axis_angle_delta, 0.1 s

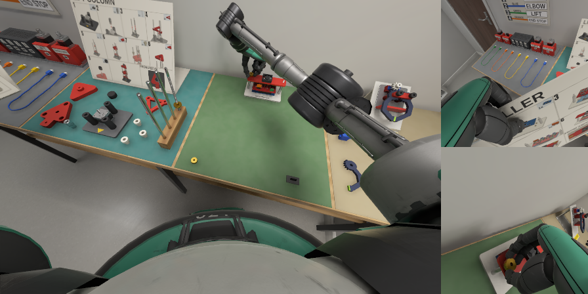R 652 -192 937, 2 -5 -100, 23 -97 5, 13, tips 12 32 124, 24 61 126, 6 60 124, -10 43 56, -22 42 51. L 343 626 1323, 7 -27 -96, -79 -60 11, 0, tips 15 -35 124, 20 -48 125, 4 -48 124, -13 -48 123, -28 -49 109. Base. Head -6 56. Camera 108 -6 1314, 49 -6 -87, -10 -99 1

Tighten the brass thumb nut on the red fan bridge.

right position: 0.0 0.0 0.0; rotation: 0.00 0.09 -1.00 3.3; gripper: 0.0; thumb: 0.7 1.5 -0.5; index: -0.2 -0.8 -0.3; middle: 0.0 -0.5 -0.1; ring: 0.0 0.0 0.0; little: 0.0 0.0 0.0
left position: 0.1 -0.1 0.1; gripper: 0.0; thumb: 0.1 -2.1 -0.8; index: -0.1 1.7 -0.8; middle: 0.1 0.5 -0.3; ring: 0.0 0.1 -0.1; little: 0.0 -0.1 0.0
